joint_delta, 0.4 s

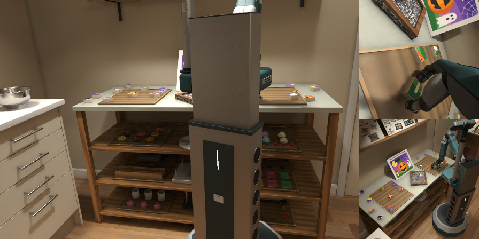R joints -13 34 142 -30 -37, 432 75 33, 11 -34 -93, 74 65 -15, 61, tips 15 9 124, 21 85 125, 4 84 125. Torso joints 718. Base. Camera -1020 -471 402, 76 57 -31, 58 -81 -6

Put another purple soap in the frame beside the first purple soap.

R528454485560542494t500505500i500496500m501499500 B500500500
